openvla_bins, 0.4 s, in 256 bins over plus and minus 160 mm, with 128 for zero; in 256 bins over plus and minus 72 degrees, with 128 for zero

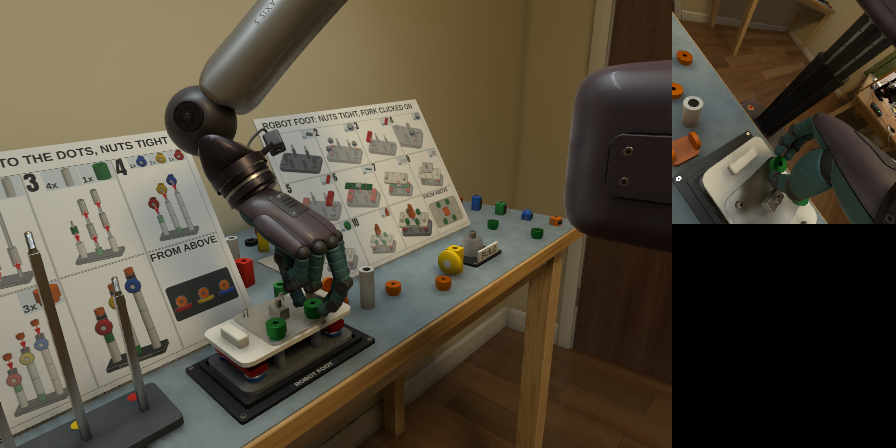R -27 88 530, 6 95 31, 91 8 -40, 20, tips 16 28 124, 23 63 125, 6 65 125, -10 43 56, -22 42 51. Base. Camera 329, -6 -95 -31

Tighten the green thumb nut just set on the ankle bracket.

127 127 127 123 47 101 77 127 126 128 128 129 129 128 129 128 128 126 134 128 127 133 128 128 128
